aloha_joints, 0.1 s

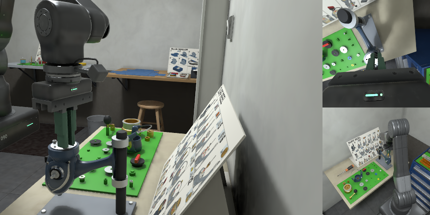R joints 27 42 83 0 55 -11, 492 -291 167, 0 0 -100, -28 -96 0, 8. Torso joints 471. Base. Camera 747 -768 373, -13 96 -25, 99 15 5
[0.466, 0.730, 1.455, -0.001, 0.957, -0.185, 0.07, 0.471, 0.000, 0.000, 0.000]

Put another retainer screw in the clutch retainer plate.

[0.470, 0.730, 1.457, 0.000, 0.955, 0.230, 0.06, 0.471, 0.000, 0.000, 0.000]
